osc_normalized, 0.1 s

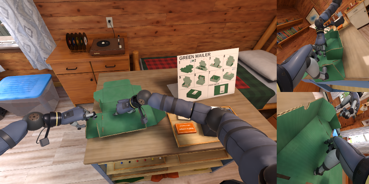R 561 -26 12, 39 -1 -92, 2 100 0, 75, tips 13 -15 121, 15 106 124, 6 44 74, -10 41 66, -21 39 59. L 495 148 73, 12 -42 -90, -22 87 -43, 31, tips 15 -15 107, 16 -78 108, 6 -44 74, -10 -40 66, -21 -39 59. Base. Head -12 46. Camera 123 -18 632, 68 -15 -72, -22 -98 0

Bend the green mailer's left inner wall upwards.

[0.000, 0.000, 0.000, 0.000, 0.000, 0.000, -0.25, 0.000, 0.000, 0.000, 0.007, -0.008, -0.004, 0.000, 0.000, 0.000, 0.000, 0.000, 0.000, 0.000, 0.000, 0.000, -0.002, 0.087, 0.016, 0.032, 0.019, -0.002, 0.36, 0.000, 0.000, 0.000, 0.000, 0.000, 0.000, 0.000, 0.000, 0.000, 0.000, 0.000, 0.000, 0.000, 0.000, 0.000, 0.000, 0.000, 0.000, 0.000, 0.000]
